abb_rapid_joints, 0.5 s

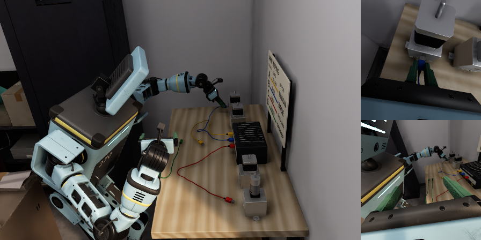R joints 89 22 -20 104 -55 88 -29, 415 -67 313, -41 89 -19, 91 41 -5, 110. L joints 147 106 -111 91 -102 59 8, 421 730 61, 55 22 -81, 37 -93 0, 17. Torso joints 364. Base. Camera 950 -966 938, -39 79 -48, 91 40 -8
T_ROB_R: MoveAbsJ [88.5,21.5,-19.7,103.8,-55.1,88.3,-28.7], vmax, fine, tool0;
T_ROB_R: g_MoveTo 110.0;
T_ROB_L: MoveAbsJ [147.1,106.3,-111.0,90.8,-102.3,59.1,8.2], vmax, fine, tool0;
T_ROB_L: g_MoveTo 16.8;
Set_torso [364.5];
Set_base [0.0,0.0,0.0];

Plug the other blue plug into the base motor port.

T_ROB_R: MoveAbsJ [88.6,21.4,-19.9,103.5,-55.2,88.3,-28.9], vmax, fine, tool0;
T_ROB_L: MoveAbsJ [146.5,103.0,-112.4,87.0,-100.7,56.8,7.7], vmax, fine, tool0;
T_ROB_L: g_MoveTo 0.0;
Set_base [-0.1,-0.1,0.0];
